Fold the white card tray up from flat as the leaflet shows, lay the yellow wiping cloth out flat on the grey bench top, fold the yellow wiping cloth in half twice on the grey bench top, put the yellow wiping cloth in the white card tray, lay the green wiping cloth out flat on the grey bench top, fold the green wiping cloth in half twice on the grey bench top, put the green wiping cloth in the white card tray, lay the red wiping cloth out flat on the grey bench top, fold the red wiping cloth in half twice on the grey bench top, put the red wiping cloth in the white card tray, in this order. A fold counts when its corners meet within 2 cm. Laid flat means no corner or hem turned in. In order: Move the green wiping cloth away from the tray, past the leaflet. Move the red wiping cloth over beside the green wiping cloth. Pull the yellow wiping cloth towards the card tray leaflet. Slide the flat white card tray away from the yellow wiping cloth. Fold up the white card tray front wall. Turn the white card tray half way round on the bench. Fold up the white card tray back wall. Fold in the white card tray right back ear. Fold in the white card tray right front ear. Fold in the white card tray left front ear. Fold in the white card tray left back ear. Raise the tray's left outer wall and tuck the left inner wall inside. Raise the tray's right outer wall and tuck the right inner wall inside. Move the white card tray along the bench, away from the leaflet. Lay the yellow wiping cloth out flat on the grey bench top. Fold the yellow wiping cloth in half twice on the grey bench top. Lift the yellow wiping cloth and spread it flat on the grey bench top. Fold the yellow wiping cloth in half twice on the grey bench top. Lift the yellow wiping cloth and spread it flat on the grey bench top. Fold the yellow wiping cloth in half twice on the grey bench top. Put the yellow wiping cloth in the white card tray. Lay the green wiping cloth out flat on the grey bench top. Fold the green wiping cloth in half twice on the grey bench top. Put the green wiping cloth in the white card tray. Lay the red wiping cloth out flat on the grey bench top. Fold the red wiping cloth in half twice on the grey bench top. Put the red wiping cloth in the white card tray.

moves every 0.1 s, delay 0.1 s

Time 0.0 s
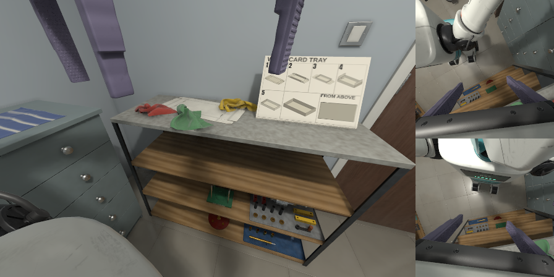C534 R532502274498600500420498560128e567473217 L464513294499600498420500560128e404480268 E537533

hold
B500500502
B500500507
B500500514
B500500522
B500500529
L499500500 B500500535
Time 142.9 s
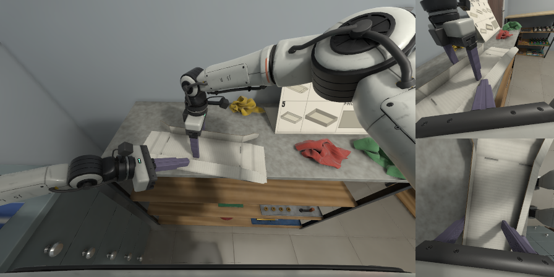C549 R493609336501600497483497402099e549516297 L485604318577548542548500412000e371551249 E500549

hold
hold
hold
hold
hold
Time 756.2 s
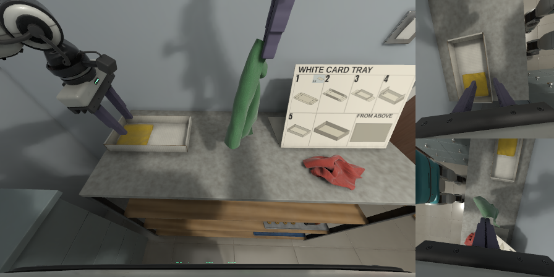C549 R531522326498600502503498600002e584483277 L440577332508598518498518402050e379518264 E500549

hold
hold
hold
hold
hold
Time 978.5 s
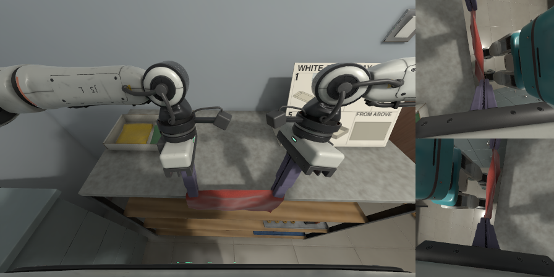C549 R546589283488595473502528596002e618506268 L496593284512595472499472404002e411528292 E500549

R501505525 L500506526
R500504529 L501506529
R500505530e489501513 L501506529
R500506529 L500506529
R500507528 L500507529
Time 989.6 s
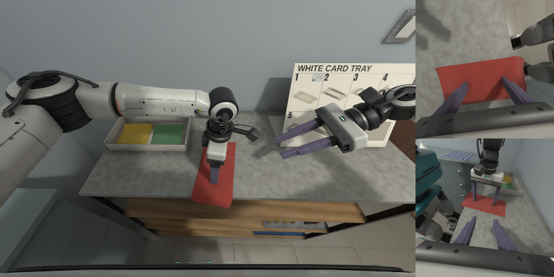C549 R558584314420560502503500600050e637531245 L512613313502600500485500401100e436535299 E500549

L498501498500491500500
L499501499500494501500
hold
L500501500
hold
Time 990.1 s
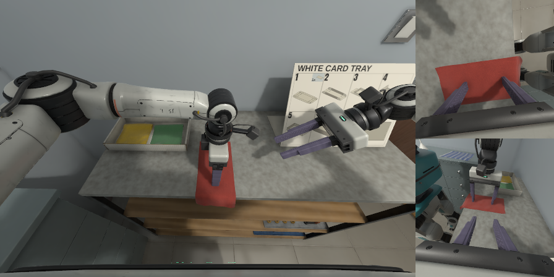C549 R558584314420560502503500600050e637531245 L511614313501600500498500400100e435535299 E500549

hold
L500496500
L501492500
L500489500
L500488500501500499495
L499486501505500499500
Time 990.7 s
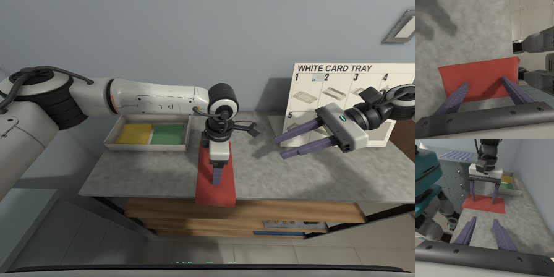C549 R558584314420560502503500600050e637531245 L511610312501600500498500400100e435533299 E500549

L499486503509500499490
L500486504511500499500
L499486504511500499493
L499485503510500499500
L499485503510500499500
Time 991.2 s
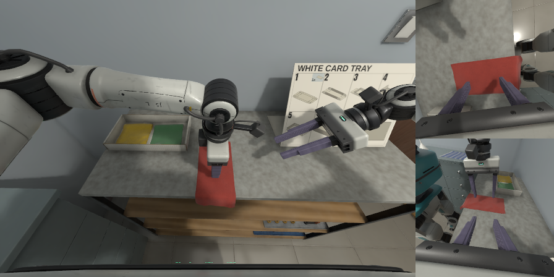C549 R558584314420560502503500600050e637531245 L510602314504598518498518402085e432527298 E500549

L500491502
L500497501502500500500
L500500500
hold
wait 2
B496500500
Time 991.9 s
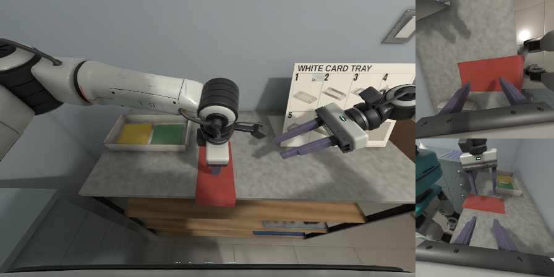C549 R558584314420560502503500600050e637531245 L510598315504597525498525403085e432524298 E500549

B484500500
B469500500
B456500499
B448500499
B445500499
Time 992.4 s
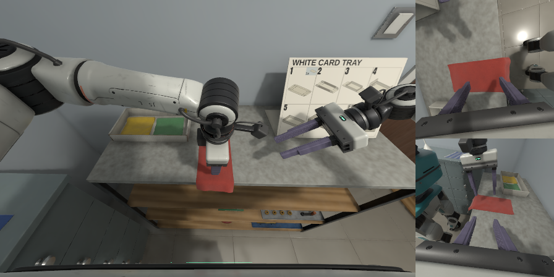C549 R558584314420560502503500600050e637531248 L510598315504597525498525403085e432524300 E500549

B448500499
B456500499
B469500500
B485500500
hold
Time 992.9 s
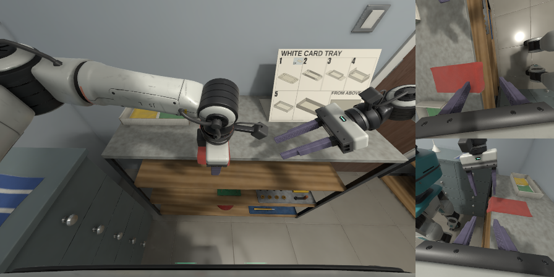C549 R558584314420560503503500600050e637531245 L510598315504597526498526403085e432524298 E500549

hold
hold
hold
hold
hold
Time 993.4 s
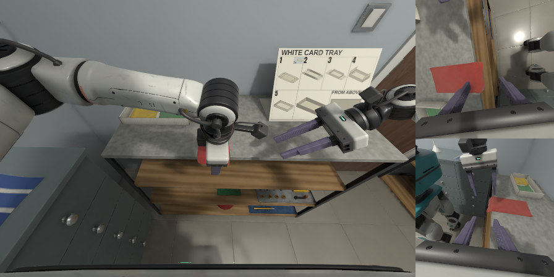C549 R558584314420560502503500600050e637531245 L510598315504597525498525403085e432524298 E500549

L499501499504500500495
L498502498509500499490
L499502499511500499500
L499503500511500499494
L499504500511500499500
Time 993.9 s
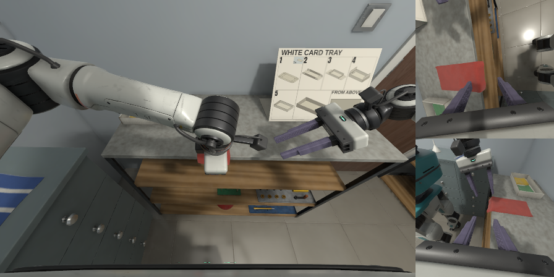C549 R558584314420560502503500600050e637531245 L510598315505593537499537407070e432523298 E500549

L499505501511500499500
L500506503512500500500
L500508504512500500500
L500509503512501500500
L499510503513501500494
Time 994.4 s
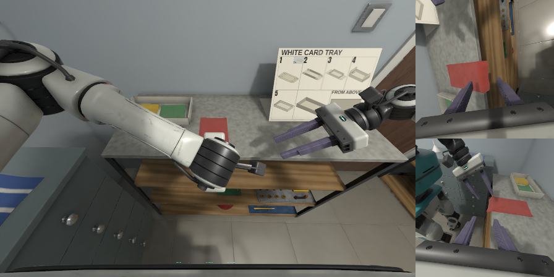C549 R558584314420560502503500600050e637531245 L510601316506582557499557418070e436524298 E500549

L500512504513500499500
L500512504513500499500
L500512504513500500504
L501512504513500500500
L501511504513500500500
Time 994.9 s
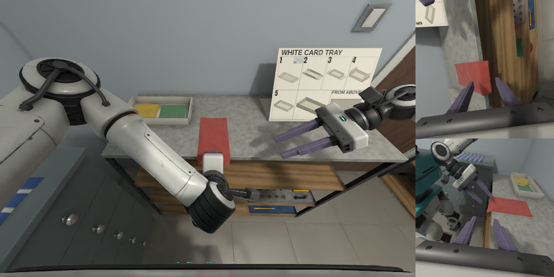C549 R558584314420560502503500600050e637531245 L510607318507566575499575434064e445530299 E500549

L500510503512501500500
L500508503511501500500
L500507504510500499500
L500507503510500500500
L500506504510500500500
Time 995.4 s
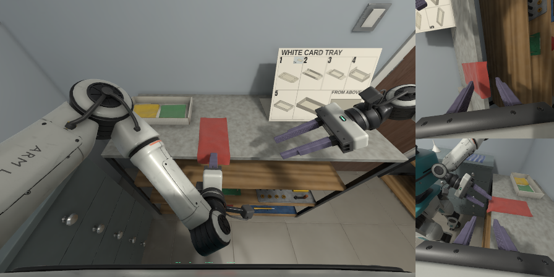C549 R558584314420560502503500600050e637531245 L510611319508548587499588452064e454538298 E500549

L500504504510500500500
L499503505509500500500
L499502505506500500500
L500501506
L500500508
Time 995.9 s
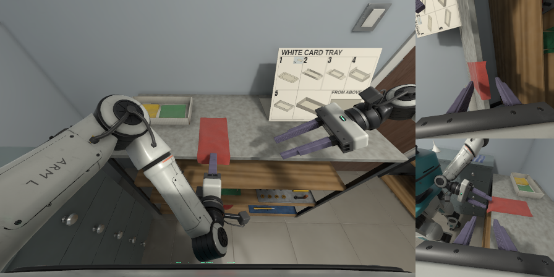C549 R558584314420560502503500600050e637531245 L510612321508534594499594466064e461544296 E500549

L499500510501500500500
L499500511
L500500512
L500500508
hold
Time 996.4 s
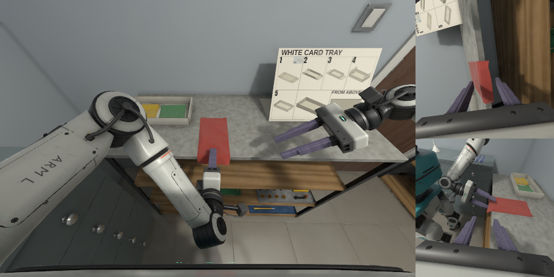C549 R558584314420560502503500600050e637531245 L510612327508533594499594467064e459543296 E500549

hold
L500497500
L501495501500500500496
L501494502
L500495501500500500492
L500495499
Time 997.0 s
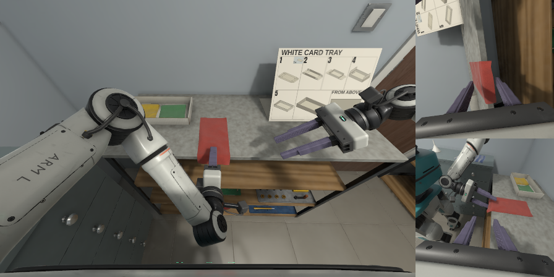C549 R558584314420560502503500600050e637531245 L510611328508533594499594467064e459541297 E500549

L500496499500500500496
L500496498
L500497498500500500494
L500497497
L499498497500500500494
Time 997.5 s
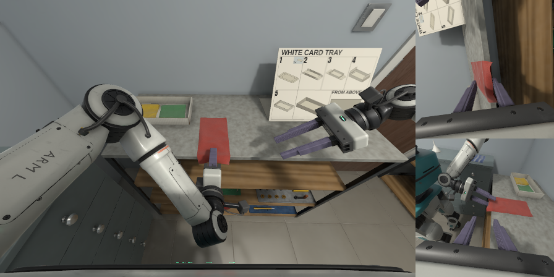C549 R558584314420560502503500600050e637531245 L510608327508534594499594466046e458540297 E500549

L500498497
L500498498501500500495
L500499498
L500500498
hold
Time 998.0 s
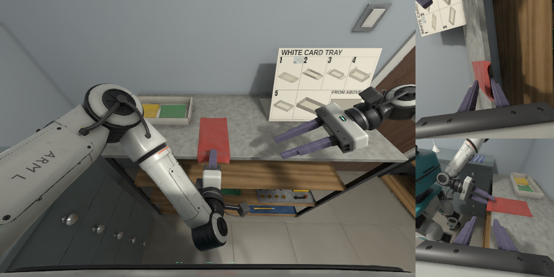C549 R558584314420560502503500600050e637531245 L510607325508533594499594467035e459540297 E500549

hold
L500500500499500500495
L500500499
hold
L500500499
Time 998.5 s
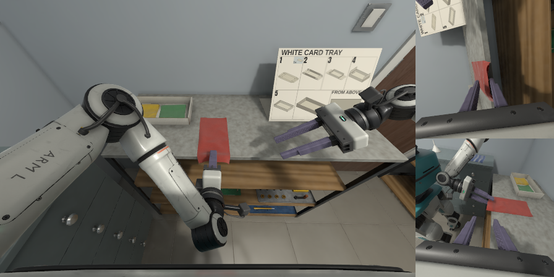C549 R558584314420560502503500600050e637531245 L510607325508534594499594466030e458539297 E500549

L501501499
hold
hold
hold
hold
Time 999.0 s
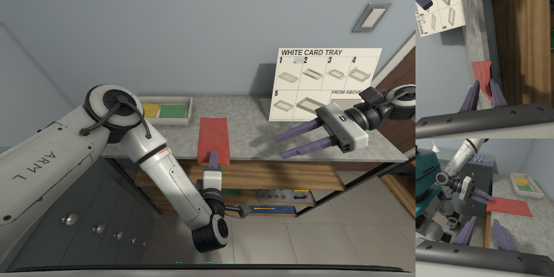C549 R558584314420560502503500600050e637531245 L510607325508534594499594466030e459540297 E500549

hold
hold
L500500501
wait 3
L500500500501500500470
hold
L500501500
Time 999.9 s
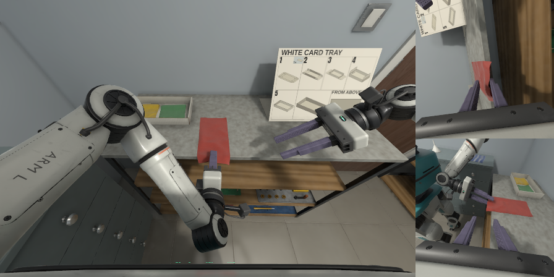C549 R558584314420560502503500600050e637531245 L510607325508533594499594467030e459540297 E500549

hold
hold
hold
hold
hold
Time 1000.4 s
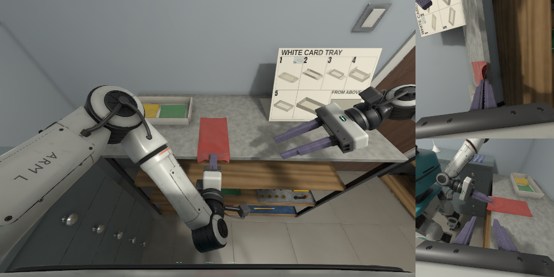C549 R558584314420560502503500600050e637531245 L510608325508533594499594467002e459540297 E500549

hold
L499490501496499500500
L499481501493499500500
L499477501492500500500e489465502
L500477501492500500500e492460500
L500477501489500501500
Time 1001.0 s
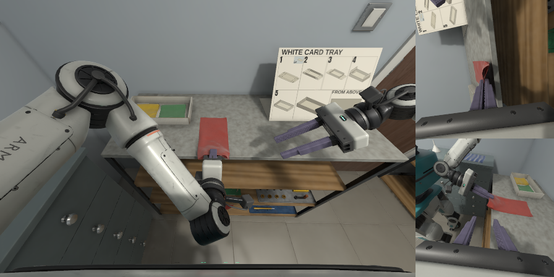C549 R558583314420560502503500600050e637531245 L510599326508542591499591458002e455531298 E500549

L499478500487500501500
L500478499486500500500
L501476499486500500500
L501475499486500500500
L500476499487500500500
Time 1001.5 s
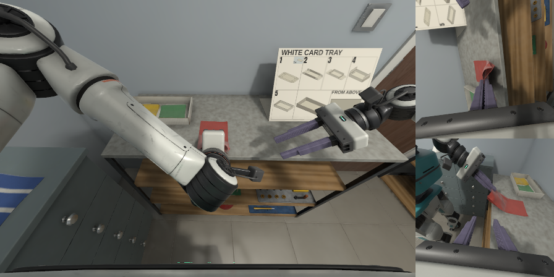C549 R558584314420560502503500600050e637531245 L510588326507563577499578437002e443515297 E500549

L500477499487500500500e479481493
L500477499487500500500
L500476497487500500500
L500477497487500500500
L501477497487500500500
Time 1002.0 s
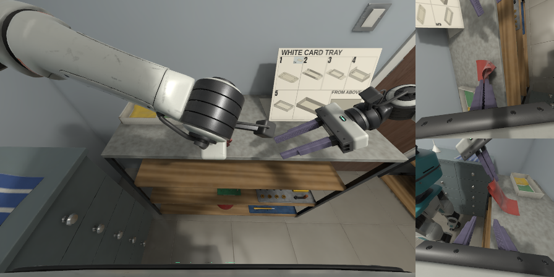C549 R558584314420560502503500600050e637531245 L510576325508580560499560420002e432506293 E500549

L500478497487500500500
L500478497487500500500
L500478497487500500500
L500478496488499500500
L499478496489499500500
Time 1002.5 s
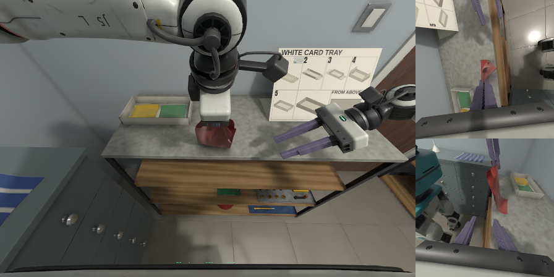C549 R558584314420560502503500600050e637531245 L510564323508592538499538408002e428503291 E500549

L499478495489500501500
L499478495489501501500
L500479494490500500500
L500481493490500500500
L500488495494500500500
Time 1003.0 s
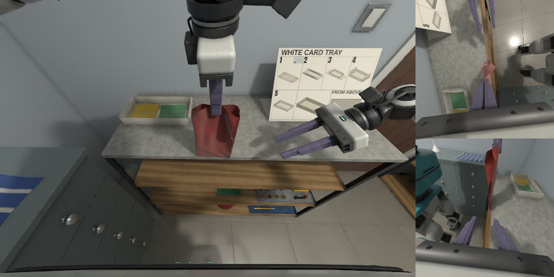C549 R558584314420560502503500600050e637531245 L510553320508598518499519402002e430500290 E500549

hold
hold
hold
hold
hold
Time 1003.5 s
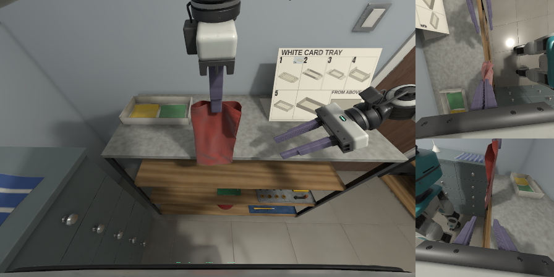C549 R558584314420560502503500600050e637531245 L510551319508599515499515401002e431500290 E500549

hold
hold
hold
hold
hold
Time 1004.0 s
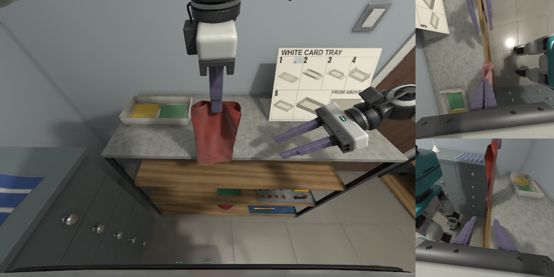C549 R558584314420560502503500600050e637531245 L510551319508599515499515401002e431500290 E500549

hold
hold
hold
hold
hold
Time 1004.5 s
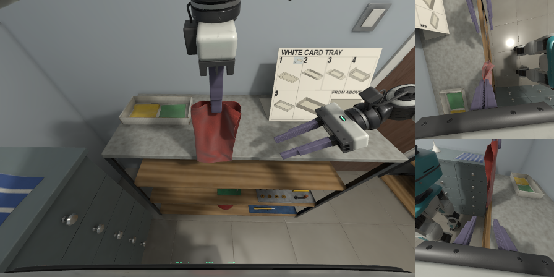C549 R558584314420560502503500600050e637531245 L510551319508599515499515401002e431500290 E500549

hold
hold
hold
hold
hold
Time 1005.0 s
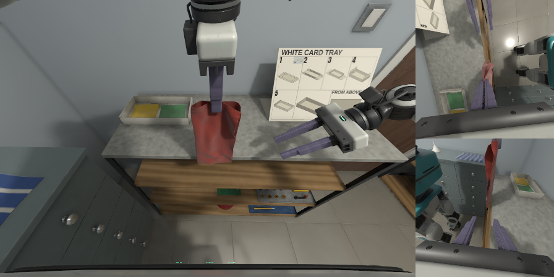C549 R558584314420560502503500600050e637531245 L510551319508599515499515401002e431500290 E500549

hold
L500513500496500500500
L500526499492500500500
L500528499490500500500
L500523502491500500500
L500516511494500500500
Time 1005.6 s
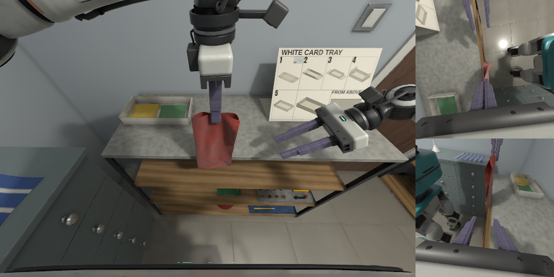C549 R558584314420560502503500600050e637531244 L510561319508600504499504400002e432505293 E500549

L500511520497500500500
L500507529498500500500
L500506533498500500500
L500507533
L500509530
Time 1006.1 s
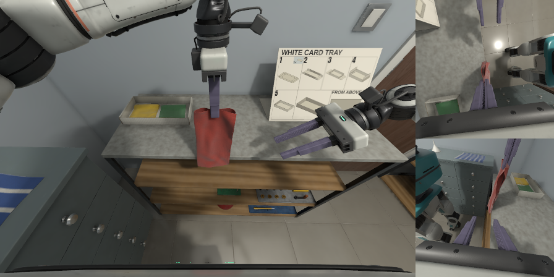C549 R558584314420560502503500600050e637531245 L510566330508600497499497400002e437511295 E500549

L500510527502500500500
L500510525
L500510524502500500500
L501510523502500500500
L501512523503500500500
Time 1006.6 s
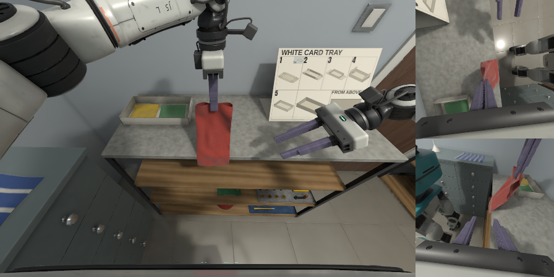C549 R558584314420560502503500600050e637531245 L509572346508600498498498400002e445515296 E500549

L501515522504500500500
L501517521504500500500
L501517520505500500500
L501514519505499500500
L500510518505500500500
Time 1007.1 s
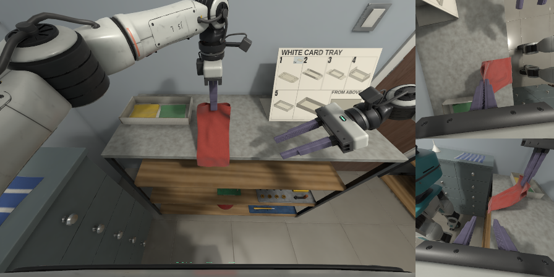C549 R558584314420560502503500600050e637531245 L510580358508600505499505400002e452519297 E500549

L500504518507500500500
L500501518510500500500
L500499517511500500500
L499499517511500499500
L499499516511500499500
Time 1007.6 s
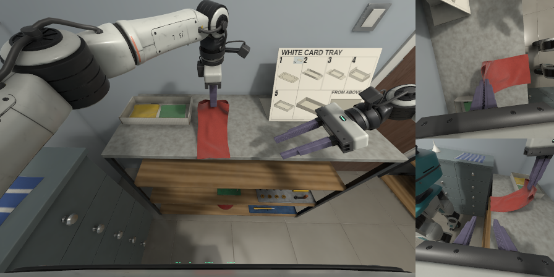C549 R558584314420560502503500600050e637531245 L510582367507598520499521402002e451520297 E500549

L499499514510500500500
L500500508506500500500
hold
hold
L500500500
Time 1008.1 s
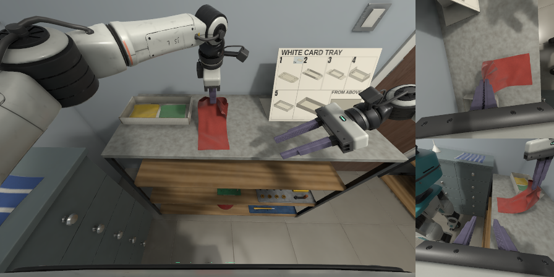C549 R558584314420560502503500600050e637531245 L510581372508595532499532405002e447520297 E500549

hold
hold
hold
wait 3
L501505494495500500500
L502510488489500500500
